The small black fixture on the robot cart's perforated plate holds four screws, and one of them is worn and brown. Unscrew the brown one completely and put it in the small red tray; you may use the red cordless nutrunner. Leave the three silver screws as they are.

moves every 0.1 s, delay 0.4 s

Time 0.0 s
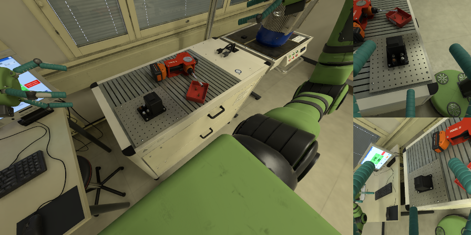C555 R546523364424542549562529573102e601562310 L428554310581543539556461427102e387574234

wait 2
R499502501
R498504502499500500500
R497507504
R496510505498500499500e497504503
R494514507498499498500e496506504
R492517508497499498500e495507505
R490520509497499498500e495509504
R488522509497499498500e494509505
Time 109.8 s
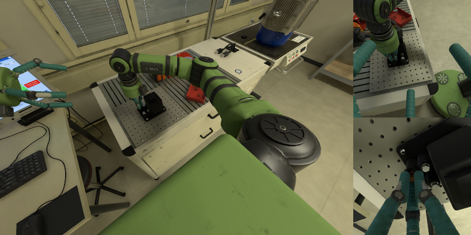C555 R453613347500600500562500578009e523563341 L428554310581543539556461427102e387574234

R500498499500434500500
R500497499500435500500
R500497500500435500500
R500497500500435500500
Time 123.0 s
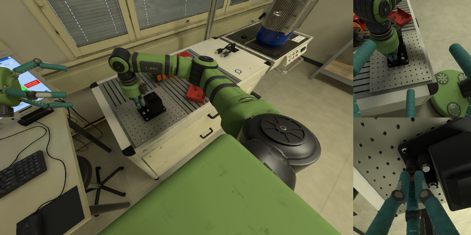C555 R453613347500600500554500584009e522563341 L428554310581543539556461427102e387574234

R500498499500435500500
R500498499500435500500
R500498500500435500500
R500498500500435500500
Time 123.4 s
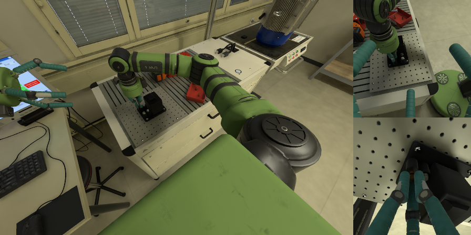C555 R453613347500600500477500597009e522561341 L428554310581543539556461427102e387574234

R500498500500435500500
R500498500500435500500
R500498500500435500500
R500498499500435500500
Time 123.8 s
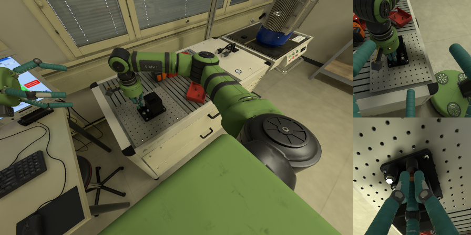C555 R453613347500600500414500551009e523560342 L428554310581543539556461427102e387574234

R500498499500434500500
R500498499500434500500
R500498499500438500500
R500498499500457500500
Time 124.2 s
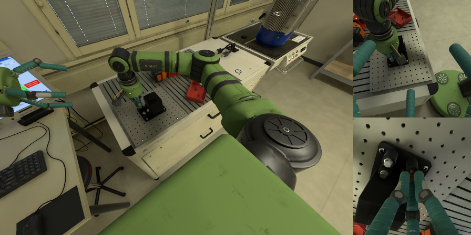C555 R453613347500600500404500473009e523558342 L428554310581543539556461427102e387574234

hold
hold
hold
hold
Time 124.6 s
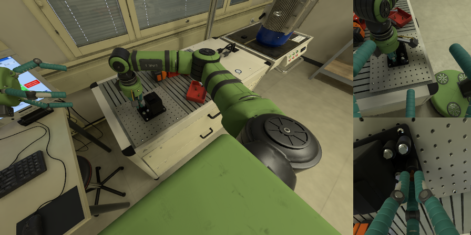C555 R453613347500600500450500413009e523558342 L428554310581543539556461427102e387574234

R500500499
hold
hold
hold
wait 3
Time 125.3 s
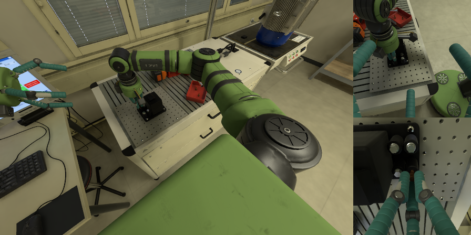C555 R453613347500600500460500409009e523558342 L428554310581543539556461427102e387574234

hold
R500499499500522500514
R500498499500544500509
R500498499500560500500
R500499500500564500500
R500501501499565500500
R500501501499565500500
R500500501500565500500
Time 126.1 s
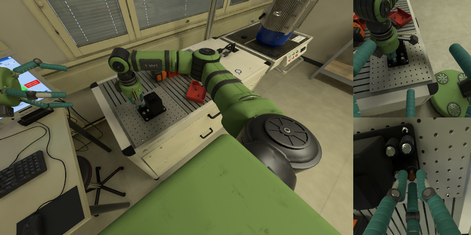C555 R453612346500600500433500426018e523558342 L428554310581543539556461427102e387574234

R500500500500565500500
R500500499500565500500
R500500500500565500500
R500500500500565500500
